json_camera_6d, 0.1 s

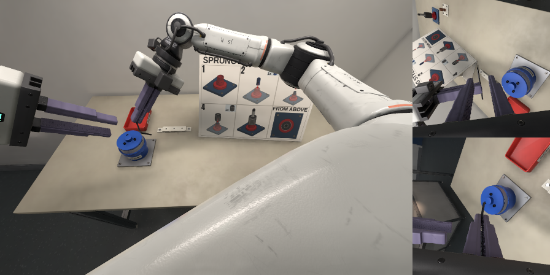R -206 -59 435, -57 75 32, 63 15 77, 3. L -242 -28 359, 61 13 78, -61 71 35, 30. Base. Head -30 53. Camera 491, 0 -60 -80
{"right": {"position": [-0.206, -0.059, 0.435], "rotation": [-0.530, -0.640, 0.556, 0.627, 0.146, 0.765], "gripper": 0.003}, "left": {"position": [-0.242, -0.028, 0.359], "rotation": [0.509, 0.692, -0.513, -0.610, 0.710, 0.352], "gripper": 0.030}, "base": [0.000, 0.000, 0.000], "head": [-0.527, 0.926]}

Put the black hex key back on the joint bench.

{"right": {"position": [-0.166, -0.063, 0.429], "rotation": [-0.480, -0.628, 0.613, 0.685, 0.169, 0.709], "gripper": 0.000}, "left": {"position": [-0.250, -0.029, 0.349], "rotation": [0.506, 0.691, -0.515, -0.611, 0.709, 0.351], "gripper": 0.030}, "base": [0.000, 0.000, 0.000], "head": [-0.526, 0.925]}
